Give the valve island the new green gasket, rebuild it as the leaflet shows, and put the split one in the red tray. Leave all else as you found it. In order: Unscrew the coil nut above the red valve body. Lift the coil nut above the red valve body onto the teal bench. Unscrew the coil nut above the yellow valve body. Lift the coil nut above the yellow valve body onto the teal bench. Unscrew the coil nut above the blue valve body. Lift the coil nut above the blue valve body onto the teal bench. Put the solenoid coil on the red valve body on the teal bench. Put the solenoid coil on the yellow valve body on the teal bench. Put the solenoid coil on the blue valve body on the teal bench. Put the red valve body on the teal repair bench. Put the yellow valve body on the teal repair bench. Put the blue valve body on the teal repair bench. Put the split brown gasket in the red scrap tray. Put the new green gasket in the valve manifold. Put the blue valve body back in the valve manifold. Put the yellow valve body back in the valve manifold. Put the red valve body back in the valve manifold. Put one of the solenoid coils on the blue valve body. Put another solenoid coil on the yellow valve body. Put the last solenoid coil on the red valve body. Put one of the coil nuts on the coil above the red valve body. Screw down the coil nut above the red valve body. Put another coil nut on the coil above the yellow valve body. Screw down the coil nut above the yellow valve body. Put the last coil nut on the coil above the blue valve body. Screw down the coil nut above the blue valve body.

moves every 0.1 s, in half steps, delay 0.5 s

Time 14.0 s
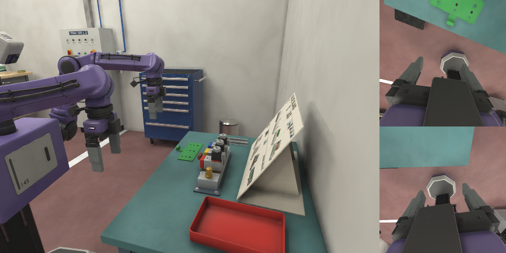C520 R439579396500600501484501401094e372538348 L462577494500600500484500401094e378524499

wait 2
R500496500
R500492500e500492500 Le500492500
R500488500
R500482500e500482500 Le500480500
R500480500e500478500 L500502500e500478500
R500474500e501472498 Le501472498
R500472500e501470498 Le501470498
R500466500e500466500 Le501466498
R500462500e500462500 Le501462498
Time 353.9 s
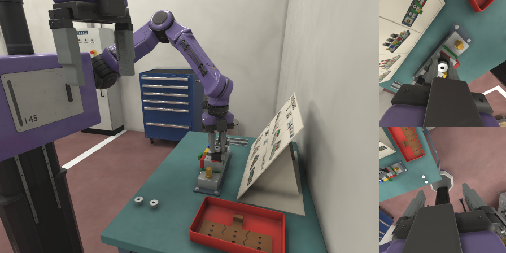C520 R464515345501600501452501412094e384473322 L521590429500600500400500490025e477488483

hold
hold
hold
hold
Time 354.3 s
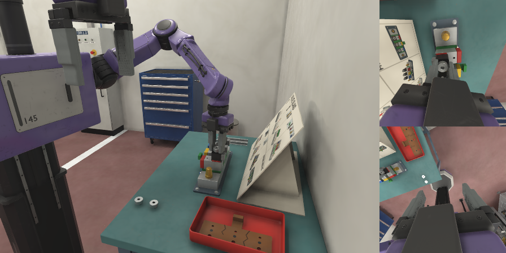C520 R464515345501600501452501412094e384473322 L521590429500600500423500564025e479495489

L500500500500530500500
L500500500500558500500
L500500500500582500500
L500500500500584500500
L500500500500562500500
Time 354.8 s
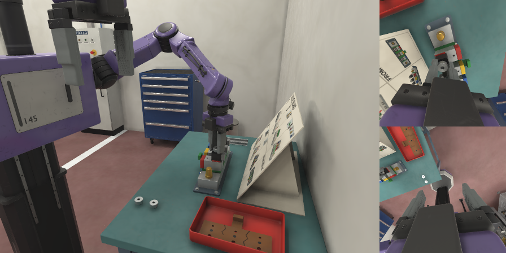C520 R464514345501600501452501412094e384473322 L521590429500600500433500575025e479497491

hold
hold
hold
hold
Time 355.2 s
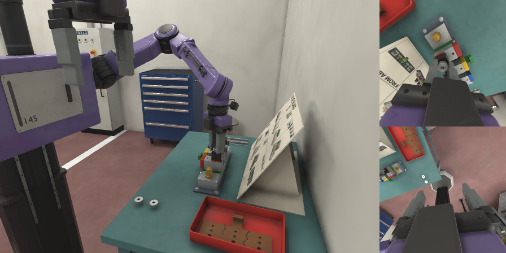C520 R464514345501600501452501412094e384473322 L521590429500600500454500589025e480499492

L500500500500530500500
L500500500500558500500e505520512
L500500500500580500500
L500500500500584500500
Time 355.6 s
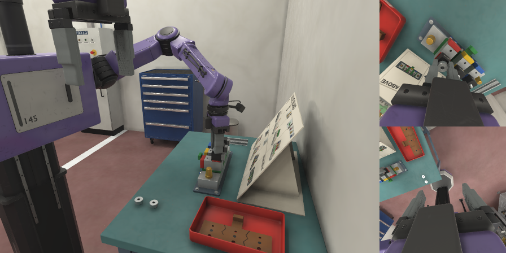C520 R464514345501600501452501412094e384473322 L521590429500600500480500598025e480501494

L500500500500562500500
hold
hold
hold
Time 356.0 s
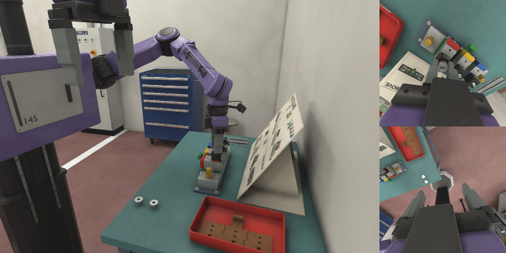C520 R464514345501600501452501412094e384473322 L521590429500600500493500600025e480502494

hold
L500500500500532500500
L500498500500560500500
L499498502500582500500
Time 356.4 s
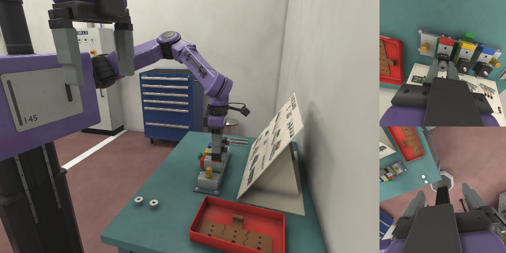C520 R464515345501600501452501412094e384473322 L521590429500600500530500595025e481504496

L499500502500584500500e502522513
L499500502500564500500
L499500502500536500504
hold
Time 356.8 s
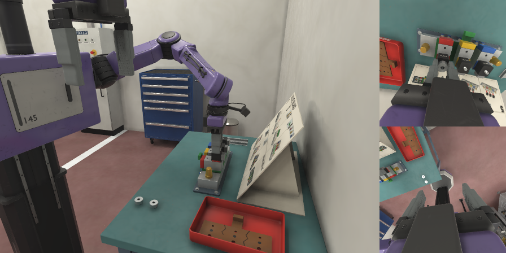C520 R464515345501600501452501412094e384473322 L521590429500600500534500594024e481505496

hold
hold
hold
hold
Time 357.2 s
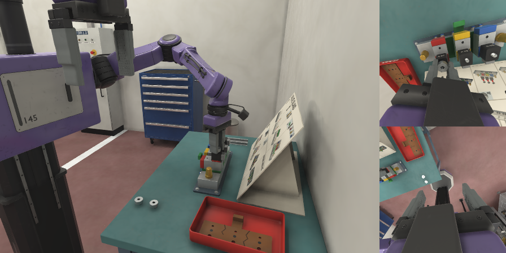C520 R464514345501600501452501412094e384473322 L521590429500600501570499571025e481508498

L500500500500516500500
L500498500500530500500
L500500500500542500500
L500500500500544500500
L500500500500532500500
hold
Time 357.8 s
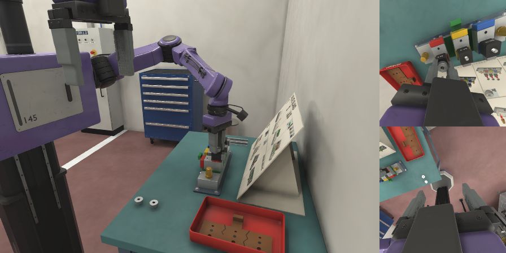C520 R464515345501600501452501412094e384473322 L521590429500600500574500567025e481508498

hold
hold
hold
L500496500
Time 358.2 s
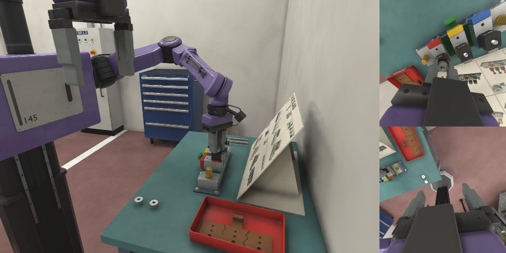C520 R464515345501600501452501412094e384473322 L521590429500600500587500549025e481509498

L500492500
hold
hold
hold
hold
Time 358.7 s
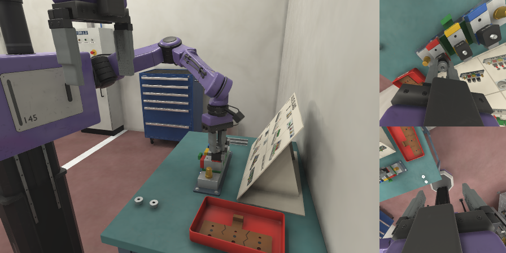C520 R464515345501600501452501412094e384473322 L521590429500600500589500545025e481509498

L500494500500502500515
L500494500500502500512
hold
hold
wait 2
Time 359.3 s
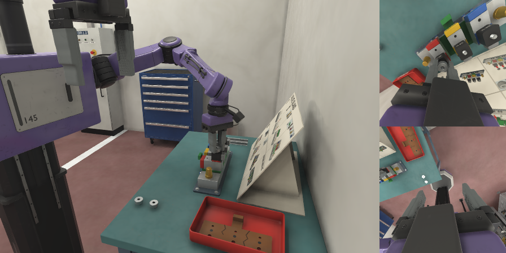C520 R464515345501600501452501412094e384473322 L521590429500600500589500545025e481509498

hold
L497490501
L498478499
L498464499
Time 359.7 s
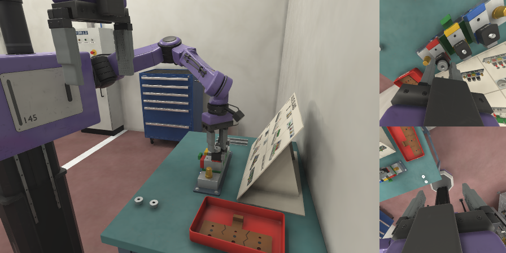C520 R464514345501600501452501412094e384473322 L521589429500600500590500544037e481509498

L495458497500494500506
L484458488500468500500
L469462478500436500500e492474493
L456478468500410500500
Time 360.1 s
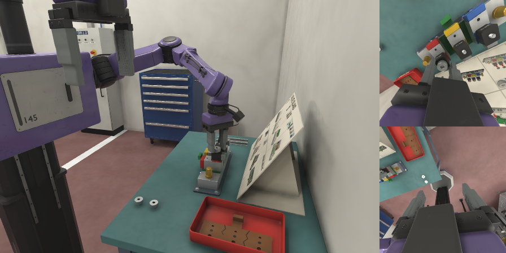C520 R464515345501600501452501412094e384473322 L521588429500600500590500544037e481508499

L449494464502398501500
L448506462500394500500
L448512462500392500500
L448512462500392500500e497462464
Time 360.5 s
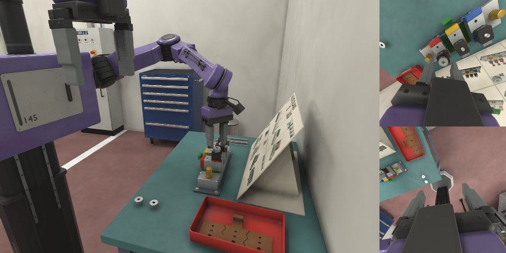C520 R464515345501600501452501412094e384473322 L521583428500600500587500549043e480506499

L449512464499392502500
L447512463499392502500
L449510464500392500500
L447510463500392500500e486454447
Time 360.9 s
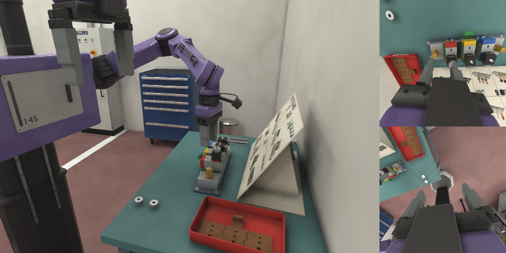C520 R464515345501600501452501412094e384473322 L513580423500600500550500587043e479500496

L445508462500392500500
L445510462500392500500
L444512464499392502500
L446514465500392500500e471456429
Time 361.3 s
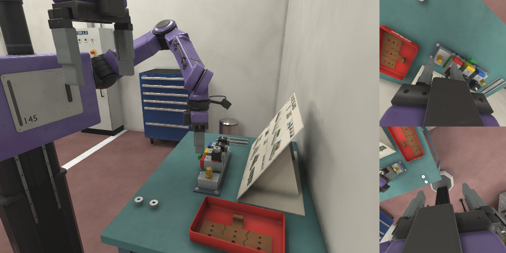C520 R464514345501600501452501412094e384473322 L504583417500600500490500599043e478494489

L446514465500392500500
L447512463500392500500
L450512463499390502500
L450514463499392502500
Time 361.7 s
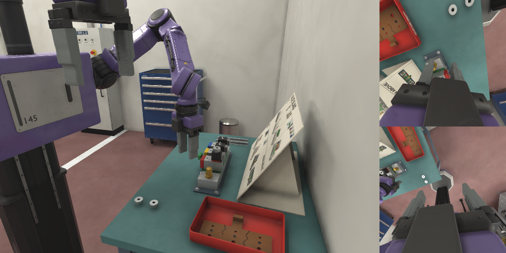C520 R464515345501600501452501412094e384473322 L495584411500600500434500575043e475486480

L450516463500392500500
L451520465500392500500e449478419
L452526466500392500500
L458536469498392499500
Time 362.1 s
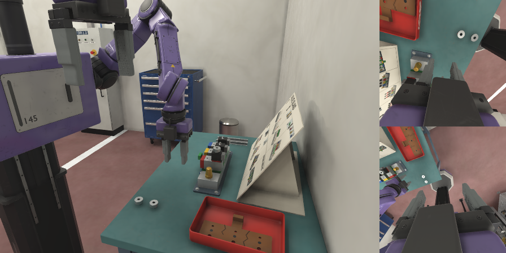C520 R464515345501600501452501412094e384473322 L486587405500600500402500522043e470478467

L463546472498394499500
L472556480500404500500
L481562485499418502500
L489568491499446502500
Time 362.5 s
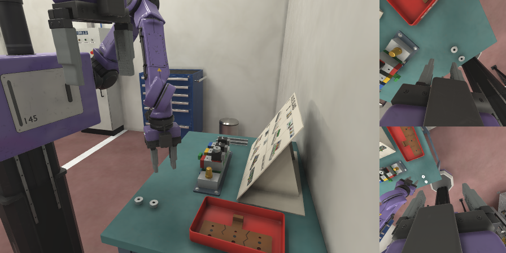C520 R464514345501600501452501412094e384473322 L477589399500600500408500461043e461473453

L495568497
L496564500498492499500
L497558501
L497548501
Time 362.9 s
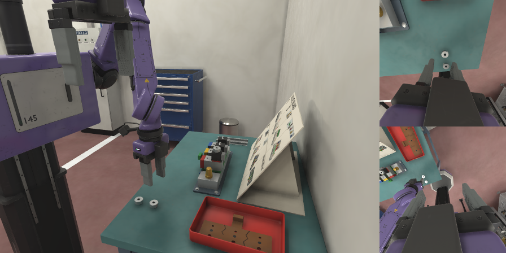C520 R464514345501600501452501412094e384473322 L471596394500600500447500415043e453473439

L497540501
L499530502
L501522503
L501514503
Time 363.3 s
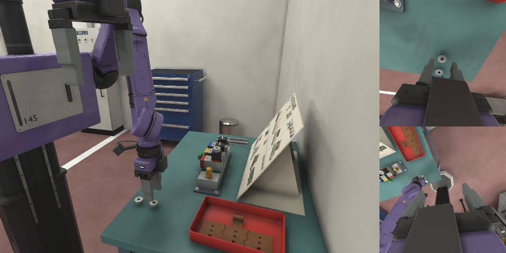C520 R464515345501600501452501412094e384473322 L469607393500600500469500405043e453479430

hold
L500502500
hold
hold
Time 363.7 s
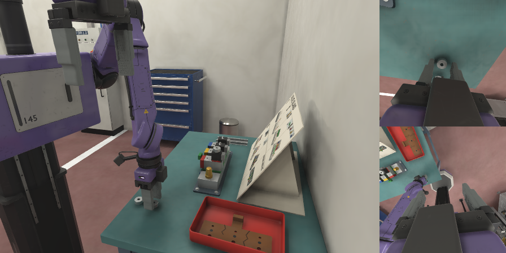C520 R464515345501600501452501412094e384473322 L469615393500600500468500405043e454484426

hold
L503498499500500500493
hold
L503500499500500500493
hold
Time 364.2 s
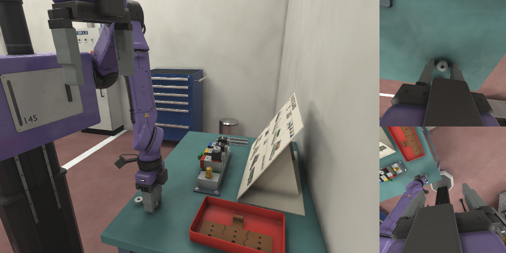C520 R464514345501600501452501412094e384473322 L469617393500600499468500405043e454485425

L500500500500500500493
hold
L500500500500500500493
hold
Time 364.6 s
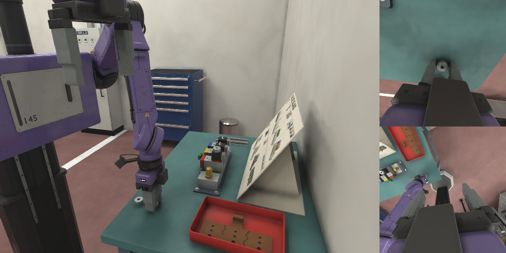C520 R464515345501600501452501412094e384473322 L469616393500600500468500405028e455485425

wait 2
L500488500
L499476502
L499458502
L499444502500496500500
L499426502500478500500
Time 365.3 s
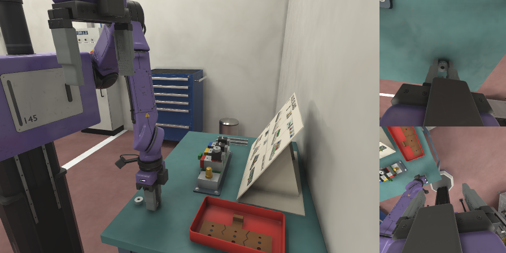C520 R464515345501600501452501412094e384473322 L469617393500600500468500405025e455486425

L499414502500456500500e468444541
L504406505502434501500
L515404511502420501500
L528408523499410502500
